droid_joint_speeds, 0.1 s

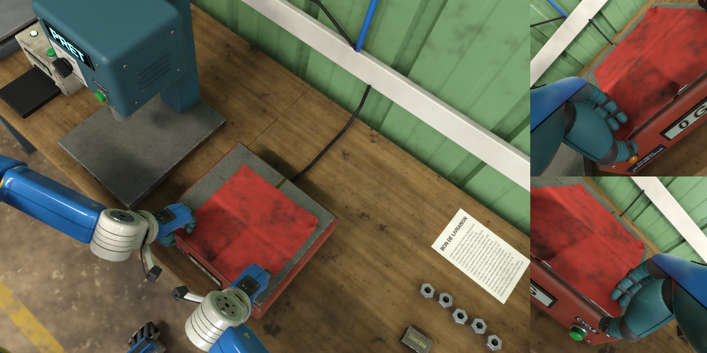R joints 44 48 -74 120 16 -78 87, 478 -96 15, 1 0 -100, 100 0 1, 28, tips 15 25 124, 21 68 126, 4 69 125. L joints 33 46 -64 121 12 -81 78, 471 99 15, 2 0 -100, -100 0 -2, 28, tips 15 -25 124, 21 -69 126, 4 -68 125. Torso joints 802. Base. Camera 305 -215 937, 39 26 -89, 65 -76 6

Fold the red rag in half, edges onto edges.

[-0.09, 0.02, -0.05, 0.13, -0.22, -0.08, 0.08, 0.70, 0.000, 0.000, 0.000, 0.000, 0.000, 0.000, 0.000, 0.000, 0.000, -0.04, -0.02, -0.07, 0.06, -0.20, -0.07, 0.05, 0.71, 0.000, 0.000, 0.000, 0.000, 0.000, 0.000, 0.000, 0.000, 0.000, 0.000, 0.000, 0.000, 0.00]
